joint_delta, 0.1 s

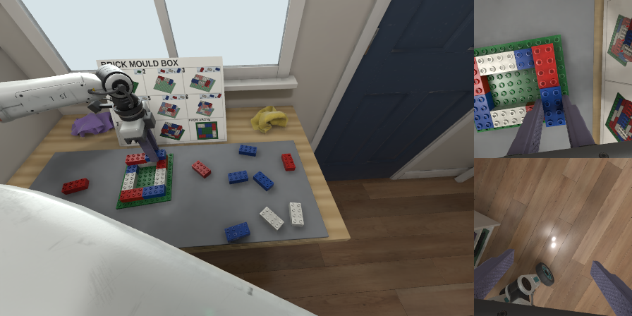R joints 88 108 -91 120 -91 87 -123, 271 -500 121, 0 0 -100, -71 -71 0, 128. L joints 70 78 -82 102 -96 80 145, 408 440 56, 0 -1 -100, 85 53 0, 30. Torso joints 347. Base. Head 22 51. Camera 141 28 531, 58 24 -78, 38 -93 0

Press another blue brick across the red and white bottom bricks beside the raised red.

L496505499512497496508470 B500500500 E499500
